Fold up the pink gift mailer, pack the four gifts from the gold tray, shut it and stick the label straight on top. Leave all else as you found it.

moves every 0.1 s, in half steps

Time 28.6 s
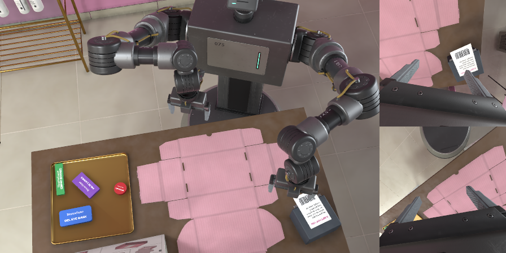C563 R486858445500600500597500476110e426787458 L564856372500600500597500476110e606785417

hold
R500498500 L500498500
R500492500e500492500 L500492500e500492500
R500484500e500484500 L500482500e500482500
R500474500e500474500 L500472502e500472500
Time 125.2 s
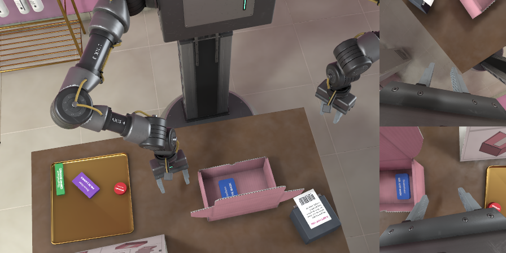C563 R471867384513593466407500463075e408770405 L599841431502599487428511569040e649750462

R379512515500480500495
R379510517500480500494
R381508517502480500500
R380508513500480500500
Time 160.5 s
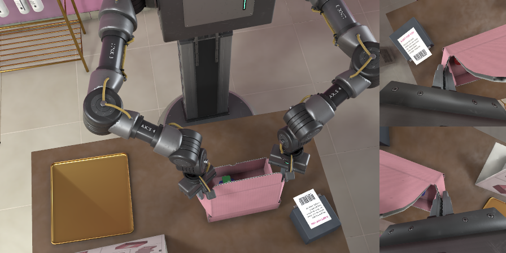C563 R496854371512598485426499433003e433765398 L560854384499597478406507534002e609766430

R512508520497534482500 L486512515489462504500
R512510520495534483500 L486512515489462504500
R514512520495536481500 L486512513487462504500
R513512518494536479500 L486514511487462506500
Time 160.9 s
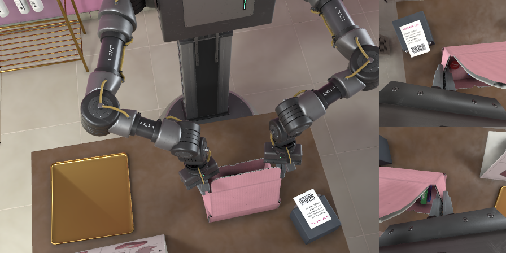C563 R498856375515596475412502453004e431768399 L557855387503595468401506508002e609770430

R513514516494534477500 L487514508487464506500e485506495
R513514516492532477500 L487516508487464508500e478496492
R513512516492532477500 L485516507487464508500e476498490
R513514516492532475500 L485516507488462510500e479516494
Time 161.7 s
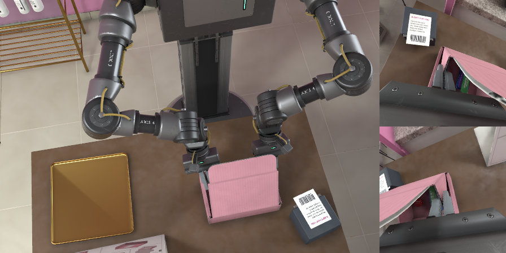C563 R501861380522581447403515482006e428781401 L553861390511582444404495473002e600773427

R493530519468486493500 L503534520472510489500e474540502
R493528517473486497500 L503532518476510488500e476544502
R494524513477488498500 L502528514480508487500e470542501
R496522513481490497500 L504524510482506491500
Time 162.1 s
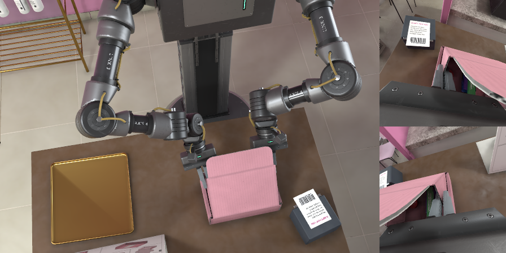C563 R500866383526568432404509473006e423789405 L553866394514569429402498479002e594781427

R496518511485492496500 L503522506484506493500
R495512507493492495500 L503514504
L503508504498500498500
R500502502
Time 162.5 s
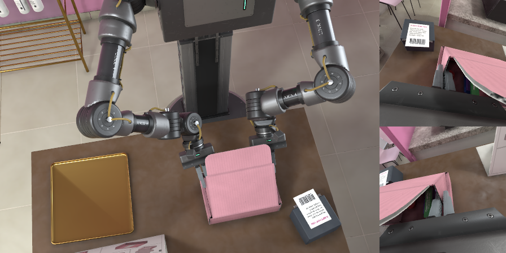C563 R500867384527563428405508471006e426785403 L553868394514564424402499481002e591787428

hold
L504504499502500500500
hold
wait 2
R500502502504496497515
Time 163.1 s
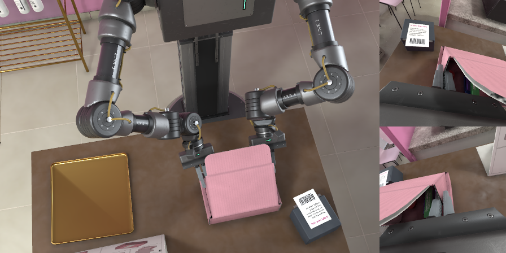C563 R500867384527563428405508471006e426785403 L553868394514564424402500481002e590787428

R498502502504496497513
R498500500
R498498500
R497488517502498498500
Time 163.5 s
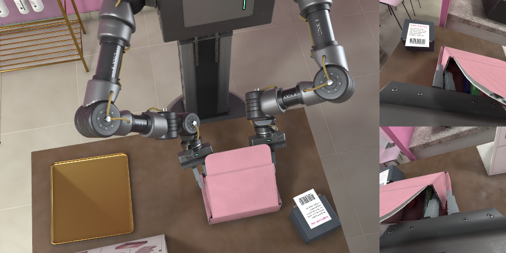C563 R499868384529564429405509470019e426784402 L553868394514563424402499481002e591787428

R492480536504498497500
R487472545511500492500e453502512
R483474544520500484500e420516528
R478482528525500479500e406510533
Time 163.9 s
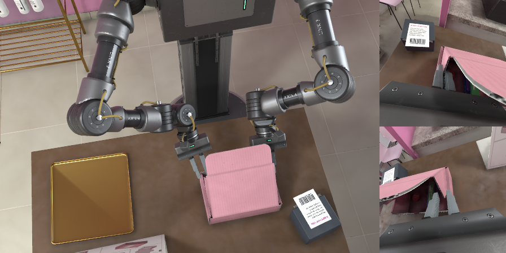C563 R497863392533567434406516470019e418784405 L553868394514563424402499481002e591787428

R476492512528498477500
R476498500532498474500
R477500498532498474500
R475502498532498474500
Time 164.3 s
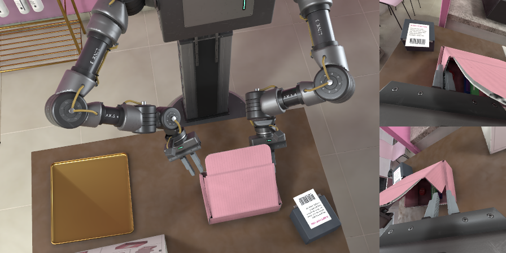C563 R492862394545573448411537475019e402781410 L553868394514563424402499481002e591787428

R475500498532498474500
R475498496532500474500
R477496498532500476504
R486494498534498476500
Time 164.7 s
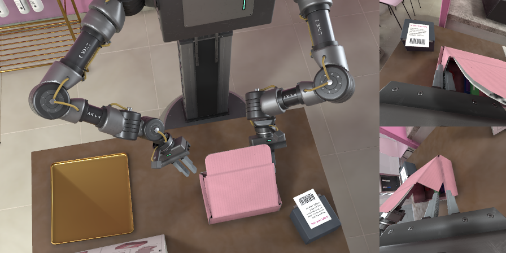C563 R487862393558574464419556485019e392777415 L553868394514563424402499481002e591787428

R493490497532498474500
R500490498532498474500
R504490499532498474500
R508488499532498474500
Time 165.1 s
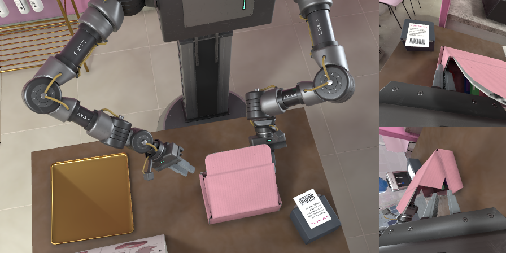C563 R486860393570568481430572498023e387776418 L553868394514563424402499481002e591787428

R510486496532498476500e500500500
R513484496532498476504e504502497
R515484493532500474500e508510497
R515484495532500474500e504518501
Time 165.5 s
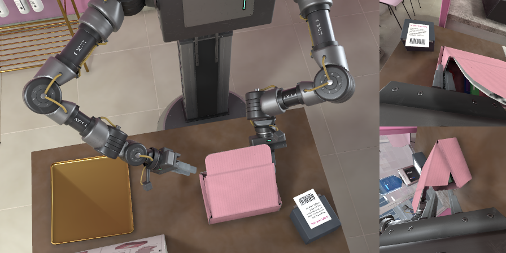C563 R489857392581558496443581515027e388777418 L553868394514563424402499481002e591787428

R513484496530500474500
R511484496530498474500
R511484496532498474500
R511482494532498476500
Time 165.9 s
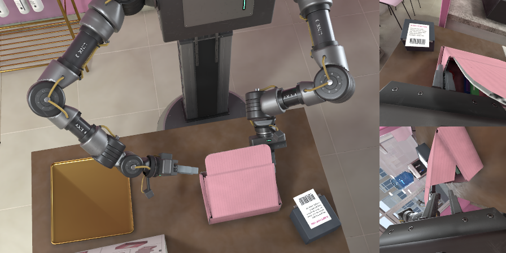C563 R491853391590543507457584532027e389782419 L553868394514563424402499481002e591787428

R513482494532500474506
R513482494532500474500
R511484496532500474504
R511482494532500474500
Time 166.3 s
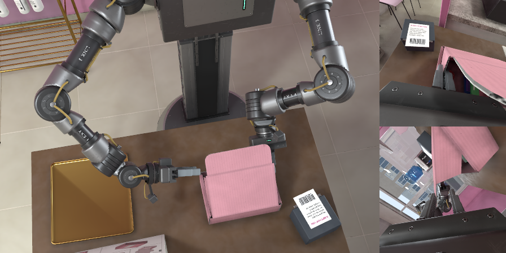C563 R493850390596524515471581551033e391789419 L553868394514563424402499481002e591787428

R511482494532498474500
R509480492532498474500
R508482490528500477500
R505490493520500484500
